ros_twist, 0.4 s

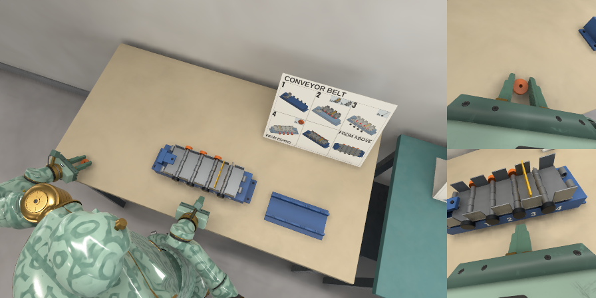R 378 -10 59, 72 26 -65, 33 -94 -1, 0. L 202 477 15, 77 -4 -64, -5 -100 0, 28. Base. Camera 232 -245 1219, 29 24 -93, 64 -77 0

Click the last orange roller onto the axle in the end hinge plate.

right_twist: {linear: {x: 0.000, y: 0.000, z: 0.000}, angular: {x: 0.00, y: 0.00, z: 0.00}}
right_gripper: {position: 0.000}
left_twist: {linear: {x: 0.000, y: -0.003, z: 0.094}, angular: {x: 0.00, y: 0.00, z: 0.00}}
left_gripper: {position: 0.000}
cmd_vel: {linear: {x: 0.000, y: 0.000}, angular: {z: 0.000}}
